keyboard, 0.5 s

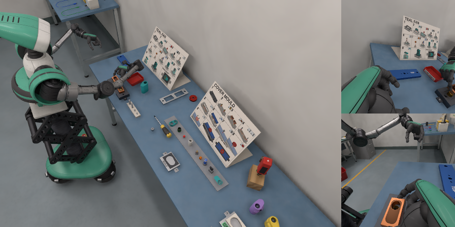R -382 1171 1288, -58 73 -36, -53 0 85, 42, tips 15 6 125, 15 82 126, 7 45 62, -10 42 56, -22 41 51. L -568 1109 1571, 37 58 -73, -89 -1 -46, 30, tips 15 -16 125, 16 -78 125, 6 -44 74, -10 -40 66, -22 -39 60. Base. Camera 1237, 1 77 63, 100 -1 0

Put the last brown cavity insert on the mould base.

R> a6 f5 s1 k3 j4 x15
